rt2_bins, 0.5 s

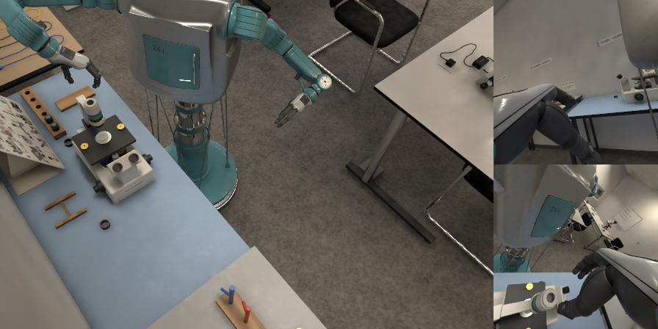R 346 -201 458, 2 0 -100, -21 98 0, 60, tips 15 9 125, 21 84 125, 4 84 125. L 46 401 149, 46 -58 -67, -83 -1 -55, 96, tips 15 12 123, 21 -106 124, 4 -106 125. Base. Camera 1144 485 1471, -54 -10 -84, -26 96 6

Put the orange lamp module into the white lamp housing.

0 128 128 128 128 128 128 95 128 128 128 128 128 128 128 128 128 128 128 128 128 128 128 0 128 128 128 128 128 128 128 128 128 96 86 124
